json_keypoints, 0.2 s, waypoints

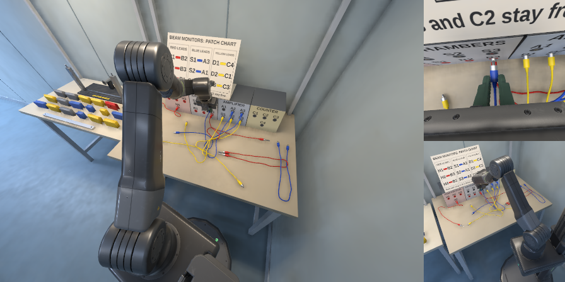R 271 -665 963, 10 -39 -92, -97 -24 0, 13. Base. Head -57 50. Camera -128 -68 1531, 35 -54 -77, -84 -54 0
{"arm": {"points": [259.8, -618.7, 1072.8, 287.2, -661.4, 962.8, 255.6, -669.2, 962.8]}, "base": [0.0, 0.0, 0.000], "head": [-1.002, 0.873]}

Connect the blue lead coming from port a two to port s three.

{"arm": {"points": [260.6, -620.5, 1071.6, 282.6, -665.4, 962.0, 262.8, -670.3, 962.0]}}
